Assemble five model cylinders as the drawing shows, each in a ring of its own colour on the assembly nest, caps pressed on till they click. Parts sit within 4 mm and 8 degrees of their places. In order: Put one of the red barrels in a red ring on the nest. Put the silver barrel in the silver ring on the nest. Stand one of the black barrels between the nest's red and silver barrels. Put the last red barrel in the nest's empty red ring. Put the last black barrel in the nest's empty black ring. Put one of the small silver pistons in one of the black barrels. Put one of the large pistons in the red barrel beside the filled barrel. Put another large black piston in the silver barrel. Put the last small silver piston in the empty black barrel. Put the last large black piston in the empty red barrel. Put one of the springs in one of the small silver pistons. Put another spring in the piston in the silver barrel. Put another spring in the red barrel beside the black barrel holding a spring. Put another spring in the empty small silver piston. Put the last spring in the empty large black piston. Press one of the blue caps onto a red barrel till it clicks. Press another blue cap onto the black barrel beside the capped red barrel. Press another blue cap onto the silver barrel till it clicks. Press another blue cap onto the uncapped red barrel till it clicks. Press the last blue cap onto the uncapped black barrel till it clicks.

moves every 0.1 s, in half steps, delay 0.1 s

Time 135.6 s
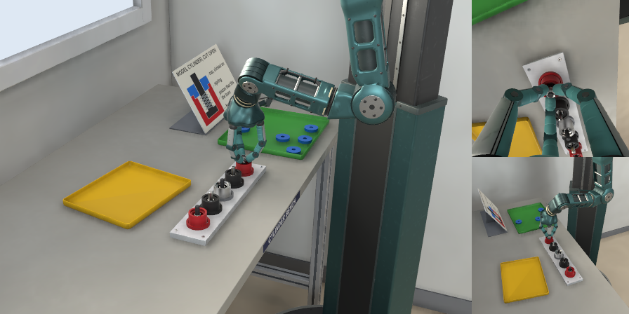C526 R504676600500600499533499406010t500488652i512507652m488507652e573624567

hold
R500498500t500504498i495497497m505498498
Rt500499500i499500500m501500500
R500498500i501500500m499500500
R500498500t500498500i501501500m499501500
Rt500498500i502501500m498501500
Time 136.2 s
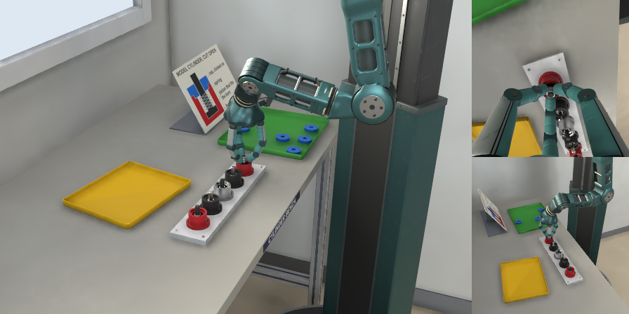C526 R504675600500600500533500406012t500486652i513507652m488507652e573624567

Rt500497500i502501500m498501500
Rt500495500i504502500m496502500
hold
Rt500499500i501501500m498501500
